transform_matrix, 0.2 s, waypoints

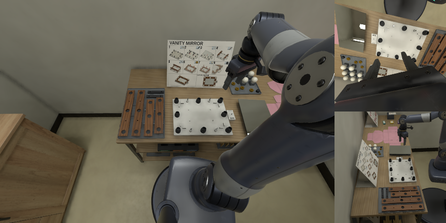R 456 -30 1104, -1 -1 -100, -63 77 0, 63. Base. Camera 8 167 1515, 52 10 -85, 20 -98 0
matrix: -0.773 -0.634 -0.008 0.456 -0.634 0.773 -0.006 -0.030 0.010 0.000 -1.000 1.104; gripper: 0.063
base: 0.000 0.000 0.000

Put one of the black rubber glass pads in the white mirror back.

matrix: -0.617 -0.787 -0.001 0.473 -0.787 0.617 0.003 0.032 -0.001 0.002 -1.000 1.103; gripper: 0.030
